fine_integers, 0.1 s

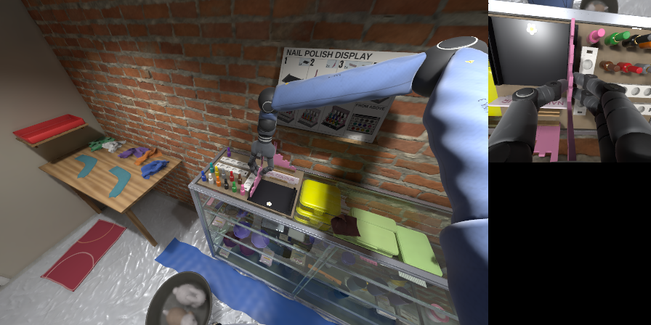R 738 -83 1204, -6 6 -100, 40 91 3, 1, tips 0 -12 175, 15 11 178, -15 11 178. Base. Head 0 40. Camera 144 -5 1771, 76 0 -65, 0 -100 0
73777,-8259,120430,-6326,-30009,-781,90,0,-1222,17543,1517,1134,17765,-1517,1101,17814,0,0,0,-5,7013

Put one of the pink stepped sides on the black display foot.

74124,-8386,120190,-6336,-30080,-822,0,0,-299,17140,1517,177,17324,-1517,4,17316,1,-1,-3,16,7007
